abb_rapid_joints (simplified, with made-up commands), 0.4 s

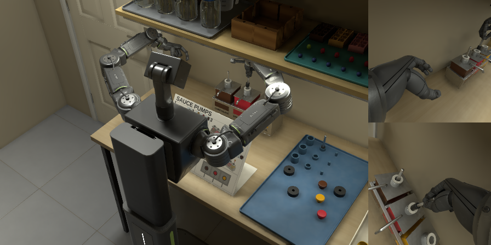R joints 106 21 -96 79 84 -62 37, 622 -7 268, -1 0 -100, 91 42 -1, 0, tips 14 35 104, 20 42 105, 4 46 105, -9 36 49, -18 35 44. L joints 99 66 -98 67 139 -63 -11, 580 359 243, -16 -62 -77, -97 25 0, 49, tips 13 -8 104, 20 -70 106, 5 -70 106, -8 -34 55, -18 -33 50. Torso joints 737. Base. Camera -767 -805 1391, 56 50 -66, 62 -78 -6
T_ROB_R: MoveAbsJ [106.4,20.6,-96.5,78.6,83.8,-61.8,37.4], v10, fine, tool0;
T_ROB_R: g_MoveTo 0.0;
T_ROB_R: Set_thumb [13.6,35.4,104.3];
T_ROB_R: Set_index [20.4,42.5,105.1];
T_ROB_R: Set_middle [4.4,45.8,105.3];
T_ROB_R: Set_ring [-8.6,35.6,48.7];
T_ROB_R: Set_little [-18.3,34.6,44.5];
T_ROB_L: MoveAbsJ [98.5,65.7,-98.1,67.2,139.4,-62.7,-11.1], v10, fine, tool0;
T_ROB_L: g_MoveTo 49.0;
T_ROB_L: Set_thumb [12.6,-8.4,104.5];
T_ROB_L: Set_index [20.3,-69.7,105.7];
T_ROB_L: Set_middle [5.3,-70.2,105.5];
T_ROB_L: Set_ring [-8.2,-33.9,55.5];
T_ROB_L: Set_little [-17.8,-32.6,49.9];
Set_torso [736.7];
Set_base [0.0,0.0,0.0];

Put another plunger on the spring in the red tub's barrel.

T_ROB_R: MoveAbsJ [106.4,20.0,-96.7,78.2,83.6,-61.4,37.8], v10, fine, tool0;
T_ROB_R: Set_thumb [13.6,40.4,102.3];
T_ROB_R: Set_index [18.9,40.2,104.1];
T_ROB_R: Set_middle [5.4,41.8,103.3];
T_ROB_R: Set_ring [-8.6,35.6,49.7];
T_ROB_R: Set_little [-17.3,33.6,45.4];
T_ROB_L: g_MoveTo 48.8;
T_ROB_L: Set_thumb [12.9,-7.7,104.5];
T_ROB_L: Set_index [20.3,-69.5,105.7];
T_ROB_L: Set_middle [5.2,-70.3,105.5];
T_ROB_L: Set_little [-17.5,-32.5,49.8];
Set_base [-0.1,0.0,0.0];
